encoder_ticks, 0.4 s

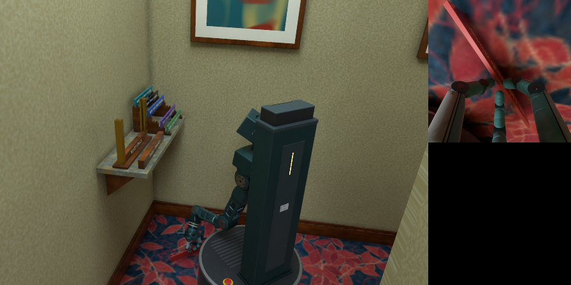R joints -10 13 66 37 -95 66, 400 122 44, 0 0 -100, 53 -85 0, 18, tips 0 -19 151, 14 8 150, -14 8 150. Torso joints 49. Base. Camera -1030 933 1529, 76 -50 -42, -53 -85 5
1936,2200,2794,2466,962,2798,18,0,-19,151,14,8,150,-14,8,150,49,0,0,2048

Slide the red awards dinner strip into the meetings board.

1937,2209,2748,2464,992,2776,28,0,-22,152,19,11,153,-19,11,153,49,0,0,2048
